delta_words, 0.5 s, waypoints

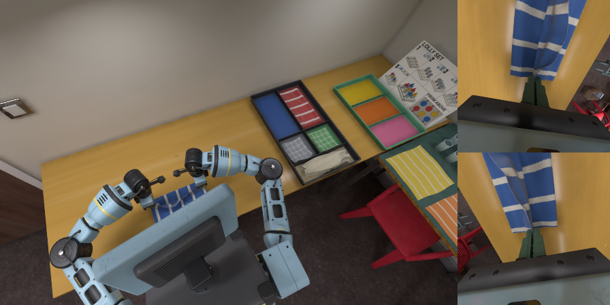R -89 1052 375, 7 98 -16, -40 18 90, 2. L -298 1055 282, 7 98 -17, 40 -18 -90, 2. Base. Camera 1943, 4 89 46, 100 -4 0

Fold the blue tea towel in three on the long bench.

R left 10 down 20 away 19 tipnear 12 tipright 5 close 2 L left 10 down 21 away 18 tipnear 12 tipright 6 close 2
